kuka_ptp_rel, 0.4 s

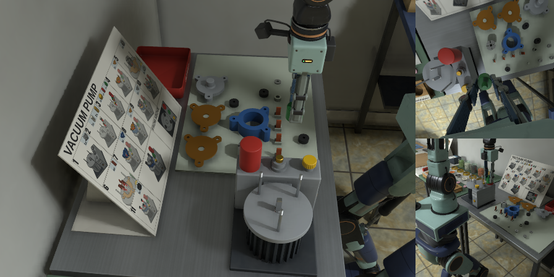R joints -7 1 -12 123 0 56 6, 376 -28 238, 0 0 -100, -19 -98 0, 35. Torso joints 352. Base. Camera 602 641 873, -4 -68 -73, -100 9 -2

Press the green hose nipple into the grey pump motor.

PTP_REL {A1 -4.41, A2 5.51, A3 4.30, A4 -5.79, A5 0.75, A6 0.27, A7 8.35}
GRIP(1.3)
